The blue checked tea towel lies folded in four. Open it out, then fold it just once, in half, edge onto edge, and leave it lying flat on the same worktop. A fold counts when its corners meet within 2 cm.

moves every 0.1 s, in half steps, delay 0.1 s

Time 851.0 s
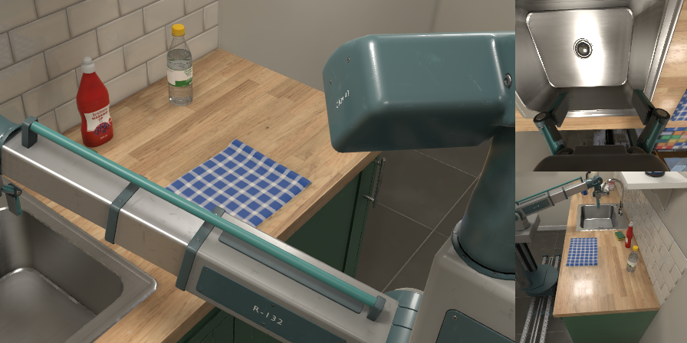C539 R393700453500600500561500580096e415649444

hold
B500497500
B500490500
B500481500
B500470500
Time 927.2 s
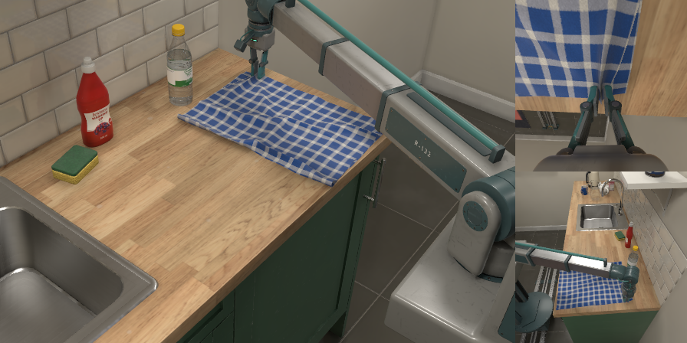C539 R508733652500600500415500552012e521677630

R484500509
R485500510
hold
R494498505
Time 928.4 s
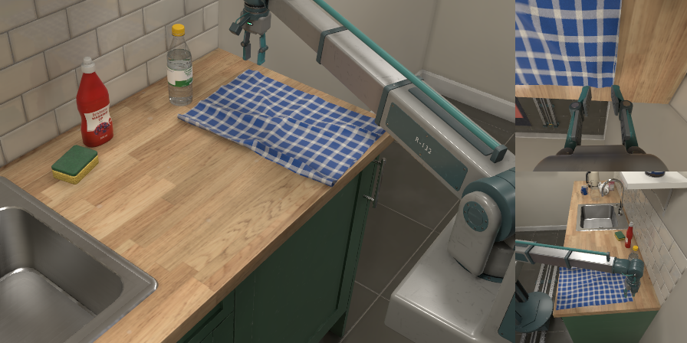C539 R505721653500600500415500552034e518666632

hold
R500476484500504500506
R501452467500508500513
R502424445500514500500
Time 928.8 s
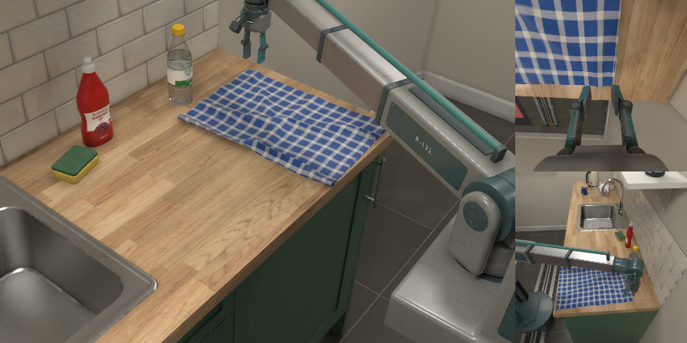C539 R505719653500600500415500553034e518666632

R503410425500518500520
R501414404500522500500
R495426385500526500506
R491446369500528500500
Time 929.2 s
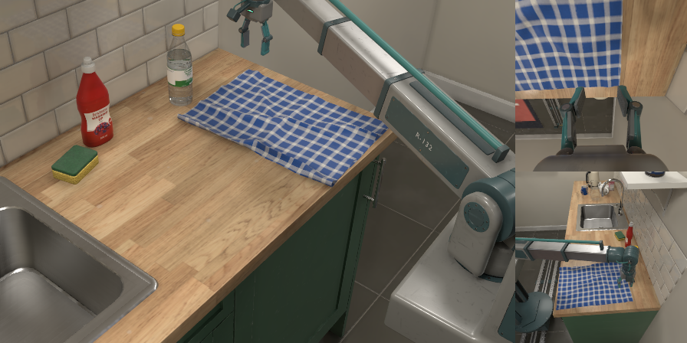C539 R505706641500600500420500561056e519655623

R488462362500530500506
R485476356500532500500
R484482354500532500506
R484486354498532501500
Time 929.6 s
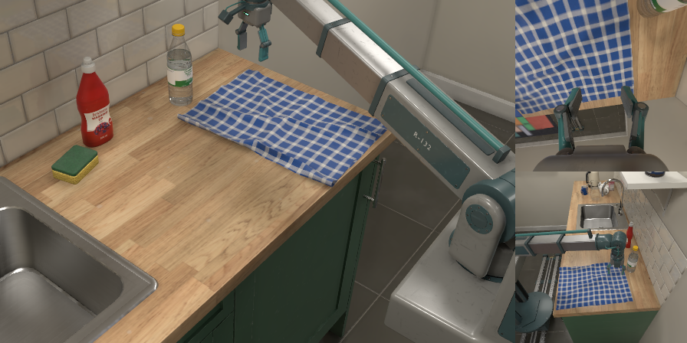C539 R504700620500600501431499573067e519649603

R484488354498532501507
R484488354498532501500
R484488354500532500507
R484488354499530498500
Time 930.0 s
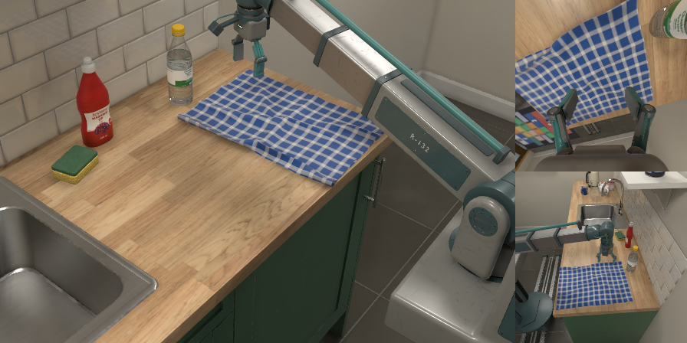C539 R501698597499600501445499583079e518647582

R484490354499530498506
R484490354498530501500
R484490354498532501505
R485490359498530501500
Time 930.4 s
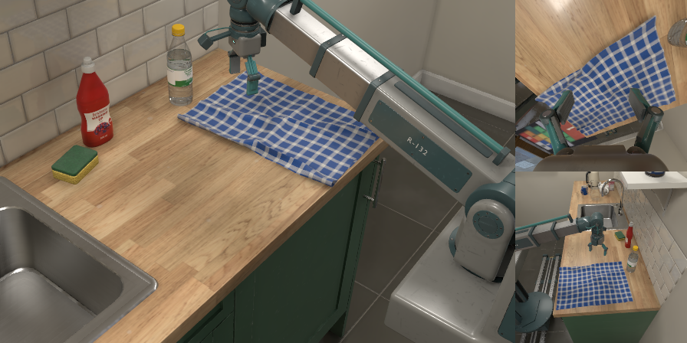C539 R499696575500600501459499591090e517646561

R486492366498528501503
R488492383498524501500
R491494404498520501500
R494496436499514498500
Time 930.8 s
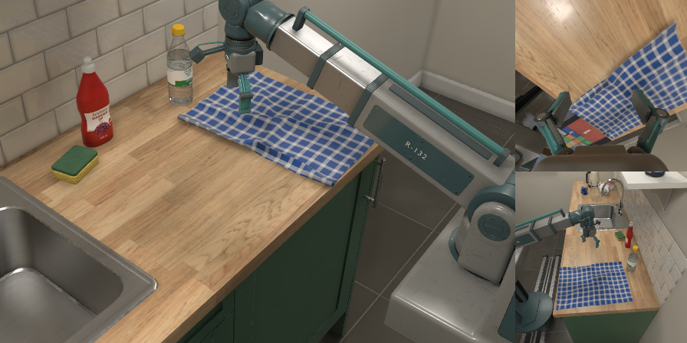C539 R497695554499600501473499596096e517646542

hold
hold
hold
hold
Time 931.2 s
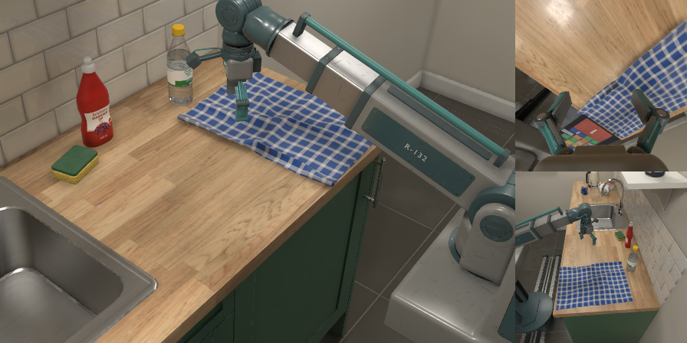C539 R496694548500600501478500598096e516645535

hold
hold
hold
hold
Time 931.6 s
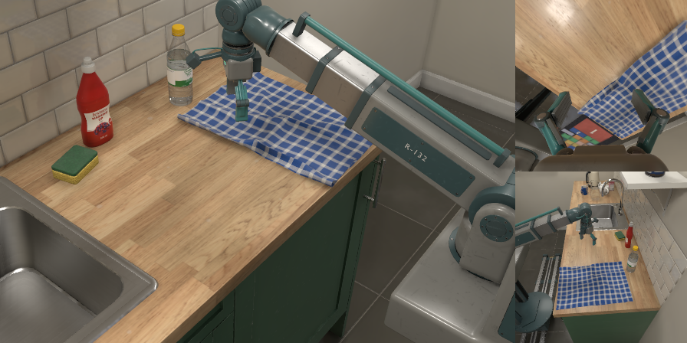C539 R496694548500600500478500598096e516645535

hold
hold
hold
hold
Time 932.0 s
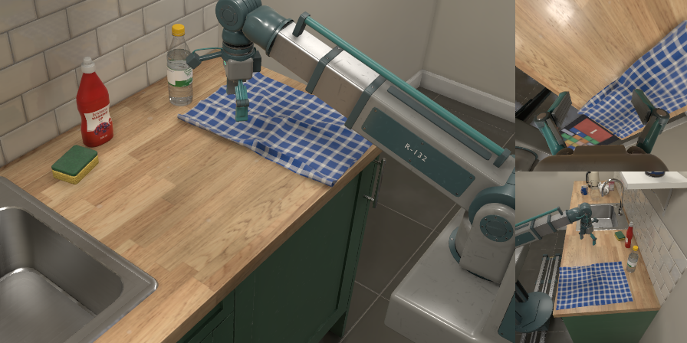C539 R496694548500600500478500598096e516645535

done
